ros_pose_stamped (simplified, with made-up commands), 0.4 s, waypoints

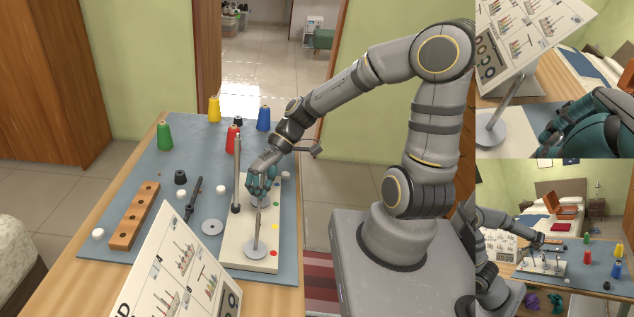R 360 -71 145, -1 23 -97, 83 55 12, 1, tips 13 31 104, 18 45 105, 3 45 105. Base. Camera 364 497 662, 8 -80 -59, -99 -11 3
pose: {position: {x: 0.3600, y: -0.0708, z: 0.1455}, orientation: {x: -0.464, y: -0.878, z: -0.100, w: 0.056}}
gripper: {position: 0.0014}
thumb: {thumb_x: 0.0126, thumb_y: 0.0311, thumb_z: 0.1039}
index: {index_x: 0.0180, index_y: 0.0452, index_z: 0.1052}
middle: {middle_x: 0.0032, middle_y: 0.0451, middle_z: 0.1050}
base: {forward: 0.0000, left: 0.0000, turn_left: 0.000}

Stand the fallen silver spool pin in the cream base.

pose: {position: {x: 0.3600, y: -0.0711, z: 0.1410}, orientation: {x: -0.464, y: -0.878, z: -0.100, w: 0.056}}
gripper: {position: 0.0067}
thumb: {thumb_x: 0.0126, thumb_y: 0.0277, thumb_z: 0.1039}
index: {index_x: 0.0180, index_y: 0.0483, index_z: 0.1053}
middle: {middle_x: 0.0029, middle_y: 0.0481, middle_z: 0.1048}
